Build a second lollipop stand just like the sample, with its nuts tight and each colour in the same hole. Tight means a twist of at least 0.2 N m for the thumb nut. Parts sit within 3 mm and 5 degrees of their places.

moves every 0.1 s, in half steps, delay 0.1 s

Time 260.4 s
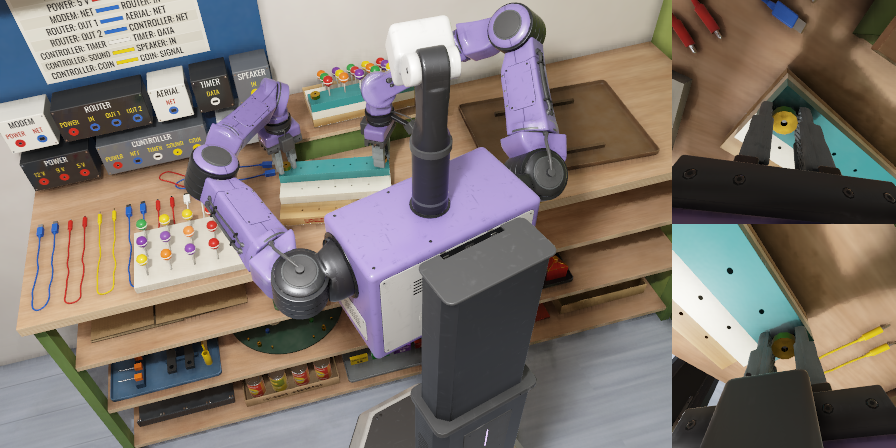C546 R504769556499600500556500583023e571669533 L443768556500600500594500535025e422698476

R501500498499636497500 L500502500500636500500
R501500498499636497500e452464459 L500502500500636500500
R501500498500636500500 L500502500500636500500
R501500498500634500500 L500502500500636500500
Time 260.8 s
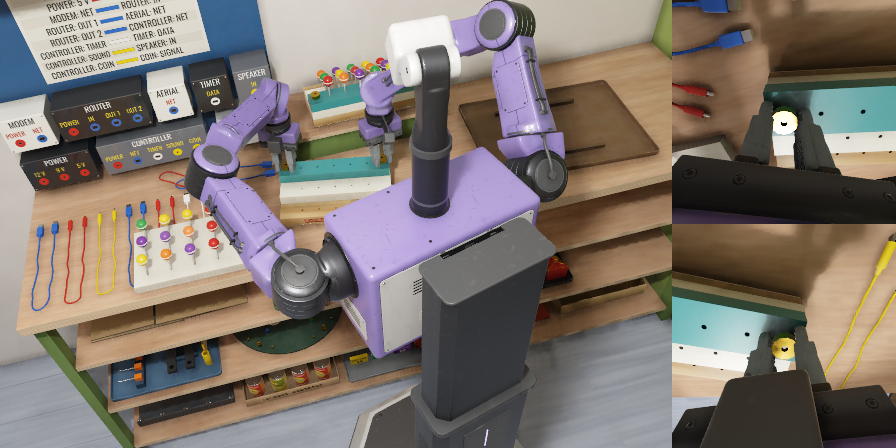C546 R504769556500600500598500519023e563663526 L443768556500600500591500459025e422697476

R501500498501634498500e447472456 L500502500500636500500
R501500498499636497500 L500502500500636500500
R501500498498632499500 L500502500500632500500
R501500498500606500500 L500502500500606500500
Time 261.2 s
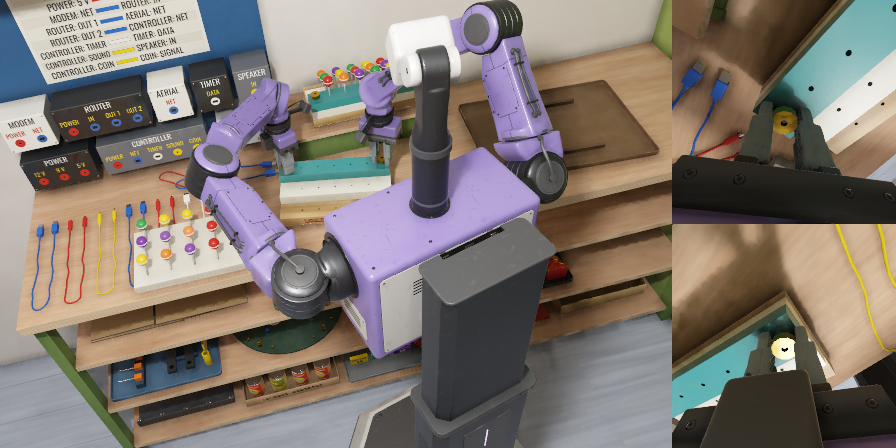C546 R504769556500600500578500438023e555658519 L443768556500600500527500404025e422697477

R500500500501578498500 L500502500500578500500
R500500500501558498500 L500502500500558500500
R500500500501548498500 L500502500500550500500
R500500500500546500500 L500502500500546500500
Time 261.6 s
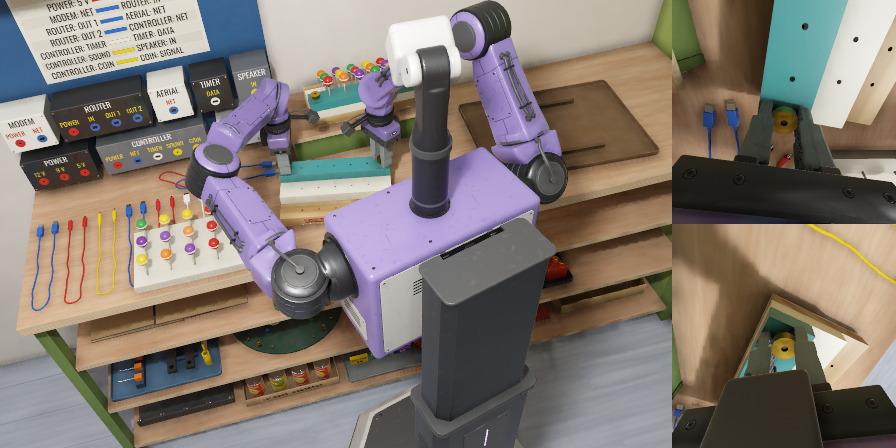C546 R504769556500600500555500416023e550657515 L442768556500600500496500400025e422697477

R500500500500550500500e484498488 L500502500500550500500
R500502500500574500500 L500502500500574500500
R500502500500600500500 L500502500500602500500
R500502500498622499500 L500502500500622500500
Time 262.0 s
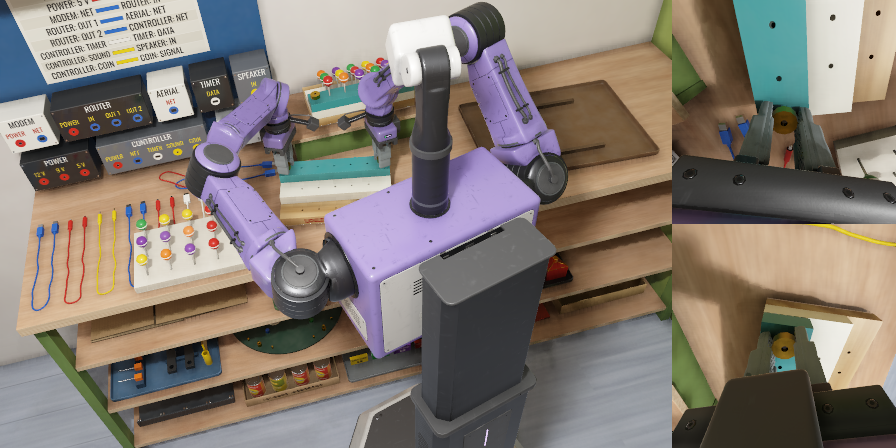C546 R504769556500600500518500402023e546656511 L442769556500600500457500410025e422697477

R500502500499628497500 L500502500500628500500
R500502500499612497500e460504466 L500502500500612500500
R500502500501588498500 L500502500500588500500
R500502500500556500500 L500502500500556500500
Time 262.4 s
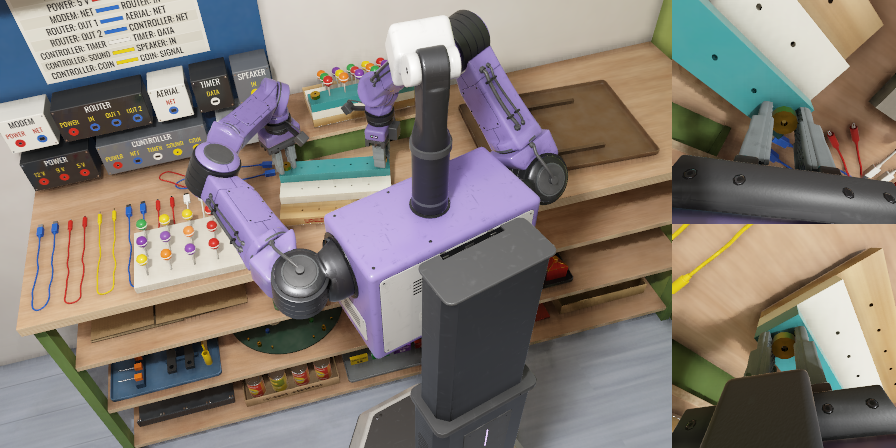C546 R503769556500600499454499411023e539657506 L442769556500600500411500454025e422696477

hold
hold
hold
hold
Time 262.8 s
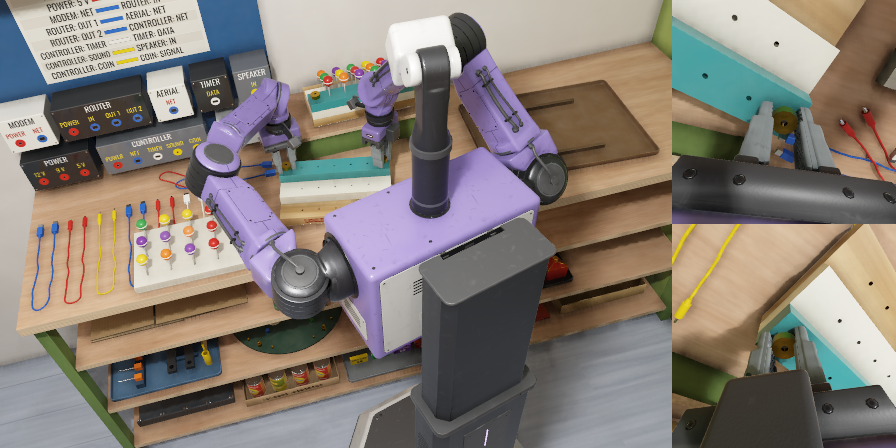C546 R503769556500600499443499418023e538657505 L442769556500600500406500466025e422696477

hold
R500502500500476500515 L500502500500478500514
R500502500500450500514 L500502500500452500512
R500502500500416500500 L500500500500416500500
R500502500500388500500 L500498500500390500500
